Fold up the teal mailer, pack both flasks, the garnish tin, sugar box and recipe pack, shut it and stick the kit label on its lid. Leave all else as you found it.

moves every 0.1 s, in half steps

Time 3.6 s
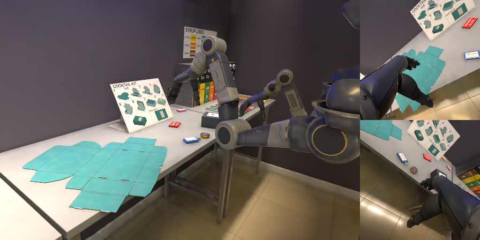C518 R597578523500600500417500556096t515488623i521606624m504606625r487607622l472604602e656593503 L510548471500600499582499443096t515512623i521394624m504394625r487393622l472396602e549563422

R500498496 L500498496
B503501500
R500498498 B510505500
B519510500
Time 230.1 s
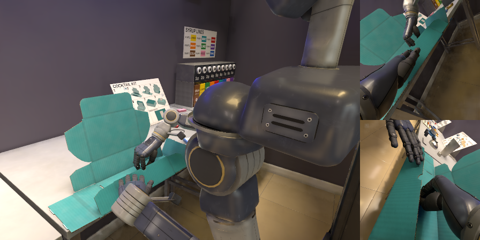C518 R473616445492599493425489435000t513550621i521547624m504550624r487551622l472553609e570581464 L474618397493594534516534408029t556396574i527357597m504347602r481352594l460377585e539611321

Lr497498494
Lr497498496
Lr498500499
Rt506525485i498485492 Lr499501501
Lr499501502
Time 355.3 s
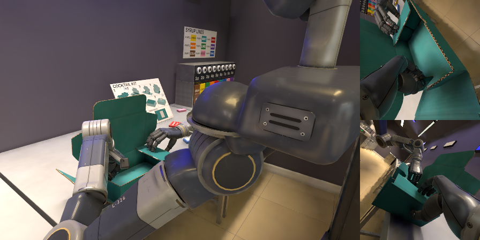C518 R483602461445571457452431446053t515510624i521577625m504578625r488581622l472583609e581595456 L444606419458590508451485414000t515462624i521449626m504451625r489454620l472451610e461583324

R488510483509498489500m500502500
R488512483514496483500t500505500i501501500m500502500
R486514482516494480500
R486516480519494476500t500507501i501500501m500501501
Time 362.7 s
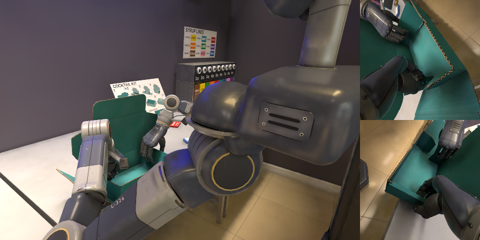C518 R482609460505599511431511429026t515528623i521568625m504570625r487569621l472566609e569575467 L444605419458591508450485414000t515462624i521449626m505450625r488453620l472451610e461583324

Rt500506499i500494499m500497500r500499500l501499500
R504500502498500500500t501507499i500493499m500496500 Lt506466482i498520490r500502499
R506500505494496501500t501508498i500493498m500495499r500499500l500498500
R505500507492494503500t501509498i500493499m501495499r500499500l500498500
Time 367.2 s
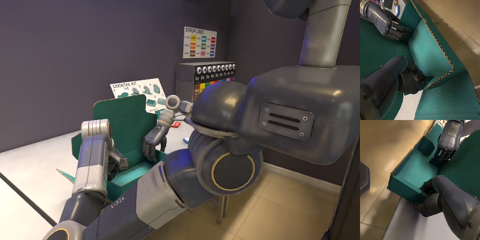C518 R483609461502600503435503424016t515531624i521561625m504562625r487562621l472562609e569575467 L444605419458591508450485414000t516462624i522449626m504450625r488453620l472451610e461583324

Rt500503500i500495500m500496500r500495500l500495500
Rt500503500i500495500m500496500r500495500l500495500 Lt504466482m500503499
Rt500504500i500499500m500496500r500498500l500495500
Rt500504500m500501500r500501500l500495500
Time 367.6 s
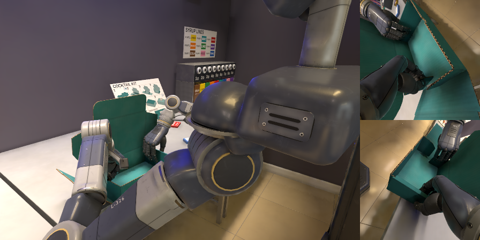C518 R483609461502600503435503424009t515534624i521558626m504558625r487558622l472557609e569575467 L444605419458591508450485414000t516462624i522449626m504450625r488453620l472451610e461583324

Rt500504500i500501500l500499500
Rt501508497i500494498m500497499r501498499l501499500
Rt502520492i499487496m500493498l501497499
Rt504531484i499481492m501490496r501496498
Rt504532484i499481492m501491496r500496499
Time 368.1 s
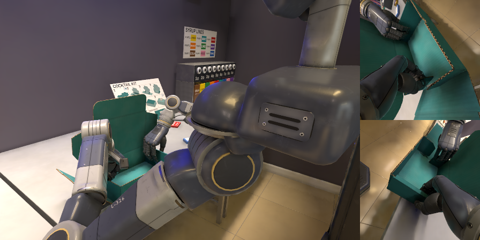C518 R483609461502600503435504424004t516538623i521556625m504557625r488558621l472556610e569575467 L444605419458591508450485414000t516462624i522449626m504450625r488453620l472451610e461583324

Rm501490496
Rr500497499l500497499
Rm500491496r500497499
Rt502532483
Lt503477490i498513494m500502499
L502508498t500494498i500503499m500501500r500501500
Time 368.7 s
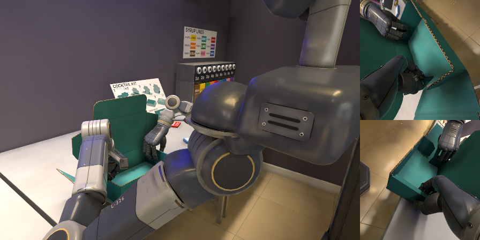C518 R483609461502600503435503424003t517537624i526555625m504556625r487557621l473556609e569575467 L444605419458591508450485415000t516462624i522449626m504450625r488453620l472451610e461583324

Ri494482491r501497499 L502504498t500501500i500499500m500499500r500499500l500499500
Lt500502500i500498500m500497500r500497500l500497500
L504500498t500502500i500496500m500496500r500496500l500496500
Ri491482491l500498500 L508484497t500504500i500493500m500493500r500492500l500494500
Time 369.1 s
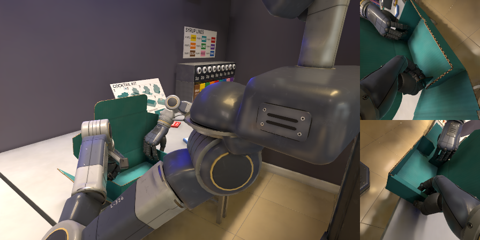C518 R483609462502600503435504424003t518536624i528554625m504555625r488556621l473555609e569575467 L445605419459591507450484415004t515466624i522446625m504447625r488450620l472447610e461583324

L515464496t500505500i500492500m500492500r500491501l500491500
L519446494t500511500i500487500m500488500r500485501l500483500
L519436490t500504500i499495500m500494500r500492501l499491500
L508432481t500508500i499492500m500490500r500490501l501492500
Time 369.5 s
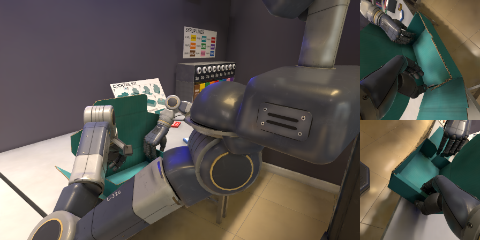C518 R483609462502600503435503424003t516537623i521556625m504556625r488556621l473554609e569575467 L448594417459591508450484415024t515474624i521435626m504436625r488436621l472433610e458578324

L495436471t500503500i500496500m500495500l501495500
L484442464500500498500t500506500i500492500m500492500r500491500l501491500
L476450461503502494500t500502500i500496500m500496500r500495500l500494499
L474460465506504485500t500505500i500494500m500494500r500494500l500494499
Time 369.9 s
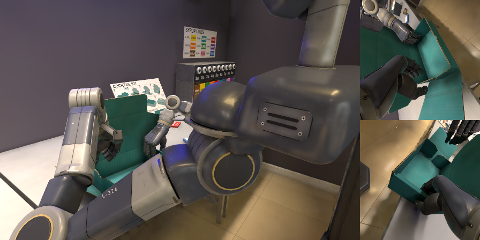C518 R483609462502600503435503424003t516537623i521556625m504556625r488556621l473554609e569575467 L444582409462592509449488415036t515479624i521427626m504427625r488427622l473425609e456573321

L475470469509506475500t500504500r500496500l500496500
L478480478509506471500t500504500i500496500m500496500r500496500l500496500
L482486482509506471500t500504500i500497500m500497500r500496500l500496500
L484488484509506471500
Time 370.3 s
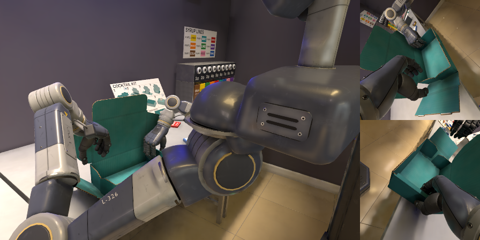C518 R483609461502600503435503424003t516538623i521556625m504556625r488556621l473554609e569575467 L439578405483597518444506417046t515484624i521422626m504422625r488422622l473419609e456573319

L482490484509506471500t500503500i500497500m500497500r500497500l500497500
L482490484509508471500
R502496498 L484490484509508471500t500503500i500497500m500497500r500497500l500497500
L484490484509506471500l500498500
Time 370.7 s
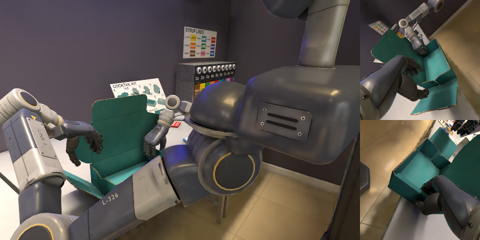C518 R483609461502600503435503424003t516538623i521556625m504556625r488556621l473554609e569575467 L435576402507597525443525422053t515487624i521419626m504419625r488419622l473416609e456573320

R502494500 L486490484509506473500t500502500i500498500m500498500
L489492487508504479500
L493494491505504487500
R504498498 L498496498501502492500
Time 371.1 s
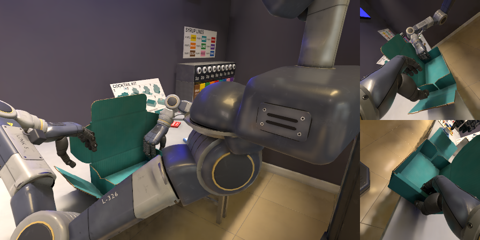C518 R483609461502600503435503424003t516538623i521556625m504556625r488556621l473554609e569575467 L433575399522593530445537425055t515488624i521418626m503418625r488418622l473416609e456573321

hold
R504498500
hold
R502498500t502531484i498481491m501491495l501498499
hold
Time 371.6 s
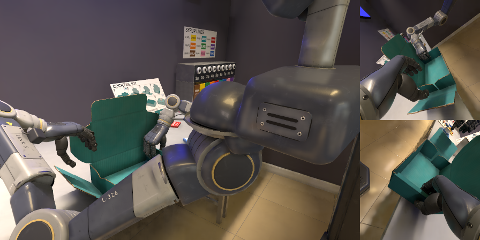C518 R483608461502600503435503424003t517537623i524556625m504556625r488555621l473554609e569575467 L433575400522593529445537425055t515488624i521418626m503418625r488418622l473416609e455572322

B502496501
Rt500533484i491482491m500493496 B508487504
B516476507
B522465510
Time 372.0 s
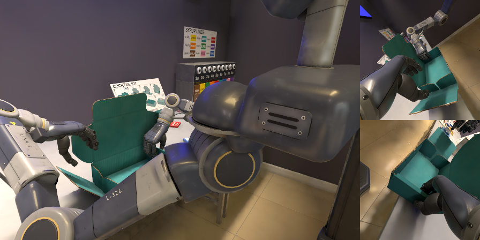C518 R483608465502600503436504423003t515537623i519556625m505555624r488555621l473554609e569575473 L434575403522593530446537425055t515488624i521418626m503418625r488418622l473416609e457572327

Ri500482492m500492496l501499500 B527457512
B531451513
B533449514
B533449515
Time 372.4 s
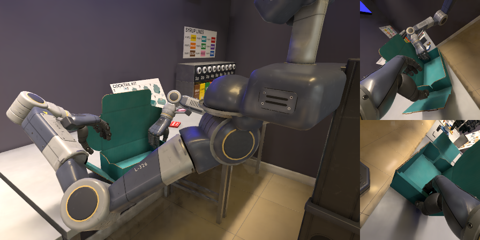C518 R485609487502600503439503421003t514538623i516556625m504555624r488555620l474553609e571575497 L438575423521593530449537422055t515488624i521418626m503418625r488418622l473416609e464572346

B531452514
B528457512
B523465510
L503498494 B516475507
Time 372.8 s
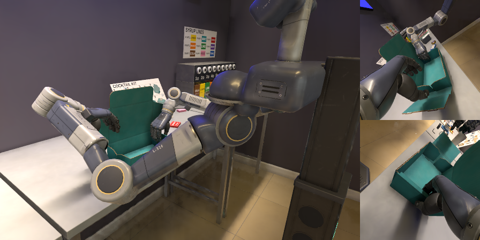C518 R486609506502600502442503419003t514538623i517556625m504555624r488555620l474553609e570575519 L441575440519593531452536420055t515488624i521418626m503418625r488418622l473416609e470573363

B509486504
L501498490502500500500
hold
R501498494502500500500
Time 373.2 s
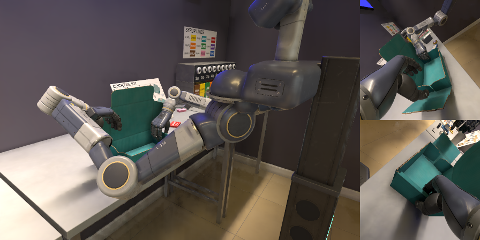C518 R486608508502600503443503418003t514538623i517556625m504555624r488555620l474553609e570575523 L442575442519593532452537420055t515488624i521418626m503418625r488418622l473416609e471573366

Rt505531485i503480491r499500500l499500500
hold
L504500504
Ri498480491r500498499
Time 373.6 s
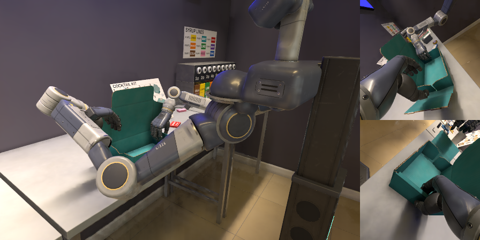C518 R485609509502600503443504418003t516538623i522556625m504555624r487555621l473553609e570575522 L442575442519593532452537420055t515488624i521418626m503418625r488418622l473416609e471573367

hold
hold
R502498500
R502502500
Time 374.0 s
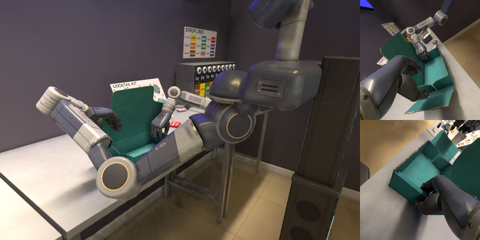C518 R485608508502600503442504418003t516538623i523556625m504555624r487555620l473553609e570575523 L441575442519593532452537420055t515488624i521418626m503418625r488418622l473416609e471573367

R504510500
R504516498
R504516500
R504518500
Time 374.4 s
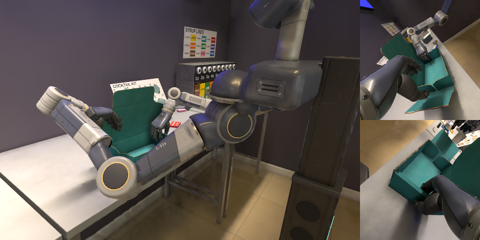C518 R485610508501600503442503418003t516537623i523556625m504555624r487554620l473553609e571576522 L442575442519593532452537420055t515488624i521418626m503418625r488418622l473416609e471573367

hold
R504516500
R504514500
hold
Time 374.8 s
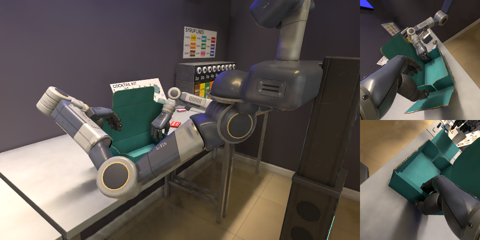C518 R485610508501600503442503418003t516537623i523556625m504555624r487554620l473553609e571576522 L442575442519593532452537420055t515488624i521418626m503418625r488418622l473416609e471573367

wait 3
R504512500
hold
hold
Rt501531485i496480490m500493497r501498499l500499500
hold
hold
R506510501t500518493i497488495m501496498r500499500 L488500495504498498500
R508506503t500502500i499499500m501500500r499500500 L471500487509496495500
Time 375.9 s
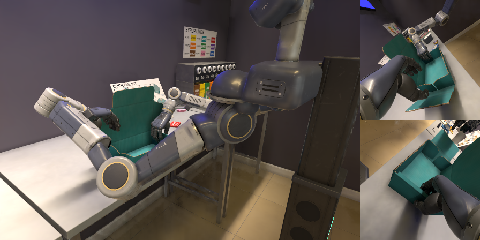C518 R485610508501600503443503418004t516537624i523556625m504555624r488554620l473552609e571576522 L439575441520592534454539421055t515488624i521418626m503418625r488418622l473416609e471573367

Rt500499500i500501500m500501500r500501500l500502500 L452500477515494494500
R506506503t500498500i501502500m500502500r500503500 L443502472517492492500
R506504503t500497500i501503500m500504500r500504500l500505500 L447508466519490490500
Rt500493500i500507500m500508501r500508501l500510500 L455516465519488490500
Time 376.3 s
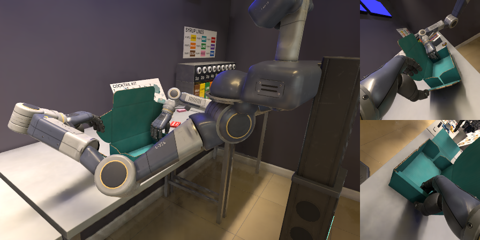C518 R486610509502600503443504418011t516534624i524560626m504559624r488558620l473556609e571576522 L427576435524585547462553424055t515488624i521418626m503418625r488418622l473416609e470571367

Rt499493500i499509500m500509501r500508501 L468530462519486492500
Ri497506500m500505501r500507501l499510500 L480538460519486494500
Ri498502500m500502500l499507500 L488544462519486494500
Ri498499500 L491546471519484494500
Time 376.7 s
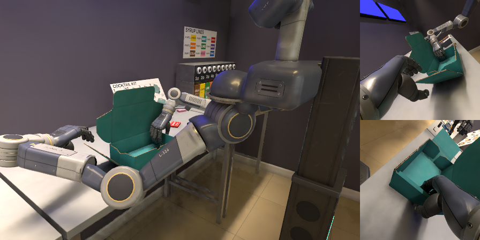C518 R486610509502600503443504418024t516527624i522567626m504566625r488566621l472568609e571576522 L422585427522575562473566429055t515488624i521418626m503418625r488418622l473416609e474577364

L499550490517482496500
L510552505516482498500
L515552514516480500500
L516550516514480501500
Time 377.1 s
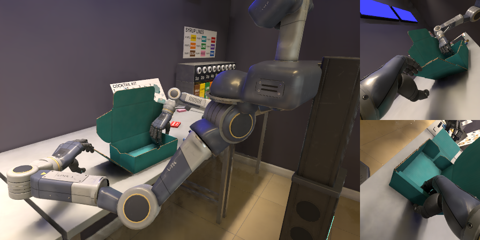C518 R486610509502600503443504418024t515527624i521566626m504566625r488566621l472569609e571576522 L424597428513567573485575435055t515488624i521418626m503418625r488418622l473416609e483588364

L515542514510484501500
Rr500501500 L509530509508488501500
L506514505
hold
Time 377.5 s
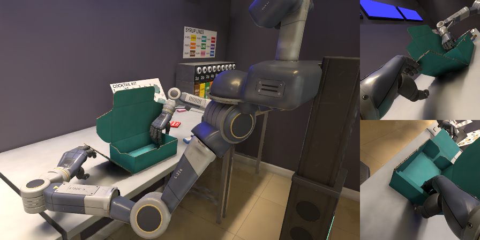C518 R486610509502600503443504418024t515527624i521566626m504566625r488567621l472569609e571576522 L425602430508563577489577438055t515488624i521418626m503418625r488418622l473416609e490595365

L504498500500500500500
hold
Rt500503501i500495500m500497501r500496500l500496500
Ri500494500m500496501l500495500
Rt500504500i500494500m500495500r500495500l500495500
Rt500506500i500494500m500494500r500495500l500495500
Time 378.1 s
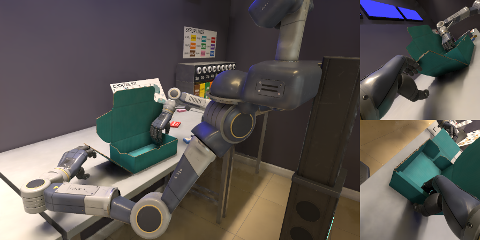C518 R486610509502600503443504418016t516530625i521560626m504562626r488563621l472564609e571576522 L425602430508563577489578438055t515488624i521418626m503418625r488418622l473416609e490595365

Ri500494500m500494500r500495500l500495500
Rt499505500i500499500m500494500r500495500l500495500
Rm500494499r500495500l500495500
Rt500501499i500501499m500494499r500495500l500495500
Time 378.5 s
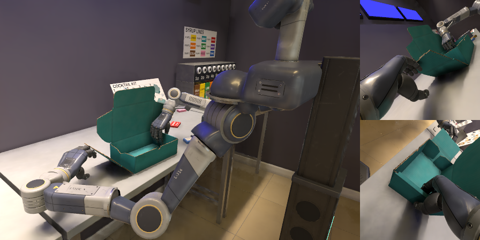C518 R486610509502600503443504418008t515534625i521558626m504556626r488557622l472558609e571576522 L425602430508563577489578438055t515488624i521418626m503418625r488418622l473416609e490595365

Rt501514495i500490497m500496498r500493500l500494500
Rt503528488i499483494m500493496
Rt505537482i498480492m501491495r501495498
Rm501491495r501494497
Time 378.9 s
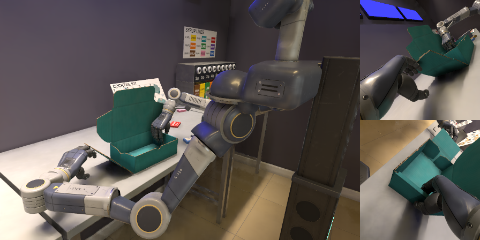C518 R486610509502600503443504418004t516536624i524555626m504554625r487552622l472552609e571576522 L425602430508563577489578438055t515488624i521418626m503418625r488418622l473416609e490595365

Rt503535482l500499500
hold
Rm500493496l501498499
Ri491482491l502498499
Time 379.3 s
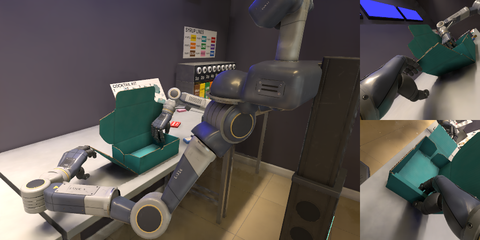C518 R486610509502600504443504418003t518535625i529553625m505553625r487552622l472552609e571576522 L425602430508563577489578438055t515488624i521418626m503418625r488418622l473416609e490595365

R502504500
R502510500
R504514500
R504516500
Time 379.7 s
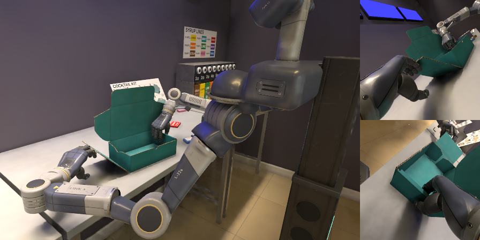C518 R486611509501600503443503418003t516537624i520556626m504554625r487551621l474550608e571576522 L425602430508563577489578438055t515488624i521418626m503418625r488418622l473416609e490595365

hold
R502514500
R502514502497500494500
R502514502493502489500t502534483l499501500
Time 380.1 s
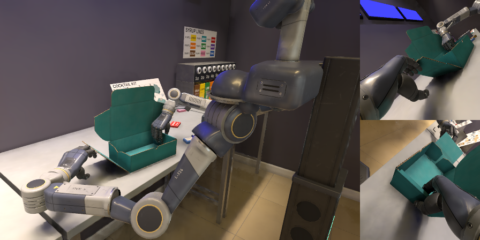C518 R486611509503600502443503418003t516537624i519556626m504554624r487551621l474550608e570576522 L425602430508563577489578438055t515488624i521418626m503418625r488418622l473416609e490595365

R502514502489502487500
R502514502487500487500
R500514502488500485500
R500514502490500483500
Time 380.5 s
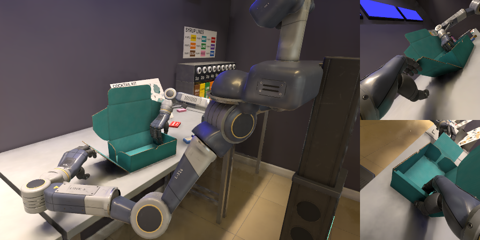C518 R486611509512599494443502418003t516537624i519555626m504553624r487550621l473551608e565572521 L425602430508563577489578438055t515488624i521418626m503418625r488418622l473416609e490595365

R502514502490500485500
R502514502491502487500t501534483i500479490m500494498
R502514502493502491500
R504512502495502493500
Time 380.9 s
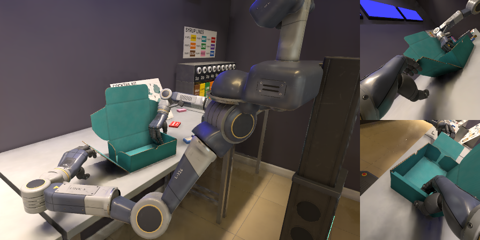C518 R485611509520597488443501418003t517537624i521556626m504553624r487550621l473551608e560569519 L425602430508563577489578438055t515488624i521418626m503418625r488418622l473416609e490595365

R504512500
hold
R504514500
Rt499534483i498478489
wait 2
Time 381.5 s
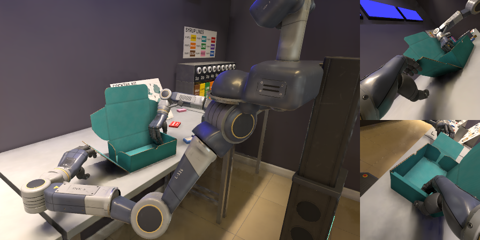C518 R485611509520597487443501418003t516537624i520556626m503553624r487551621l473551608e560568519 L425602430508563577489578438055t515488624i521418626m503418625r488418622l473416609e490595365

L489500513
L475502523500502500500
L473502527
L477500528
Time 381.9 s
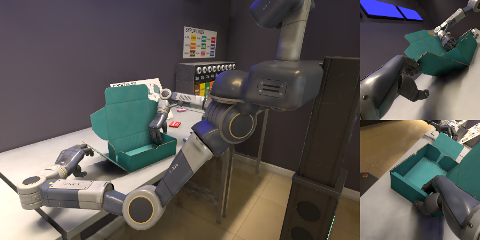C518 R485611509521597487443501418003t516537624i520556626m503553624r487551621l473551608e560568519 L420602435509563577488578438055t515488624i521418626m503418625r488418622l473416609e485591367

L490496521502500500500
L503490512
L513486513502500500500
L516484516504500500500
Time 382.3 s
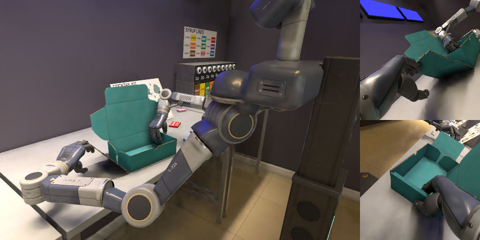C518 R485611509521597487443501418003t516537624i520556626m503553624r487551621l473551608e560568519 L421600438509562578488579439055t515488624i521418626m503418625r488418622l473416609e484591369

L518482518504504500500
L516480518502506500500
Rt498533483i500477489 L518482520502506498500
L518484520502504498500
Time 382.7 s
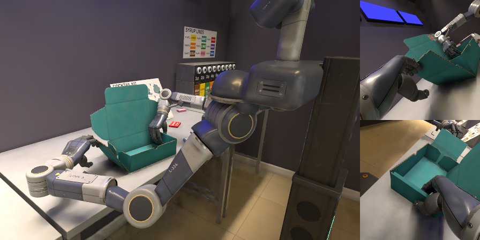C518 R485611509521597487443501418003t516537624i519555626m503553624r487551621l473551608e560568519 L425596442512560579486580442055t515488624i521418626m503418625r488418622l473416609e485592369

L520484522502506500500
L520484522502506500500
Rm501495499 L520488522502506500500
L520490524502506498500
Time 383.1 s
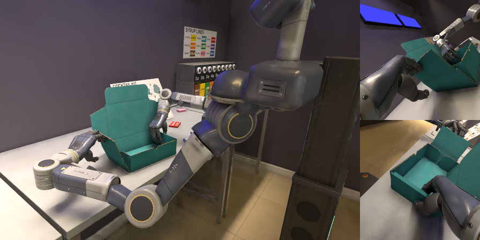C518 R486611509521597487443501418003t516537624i519555626m504554625r487551621l473551608e560568519 L429593447515559579484581443055t515488624i521418626m503418625r488418622l473416609e486593371

L520490524502506498500
L520492522502506500500
L522494522502506500500
L522496524502506498500i500499500
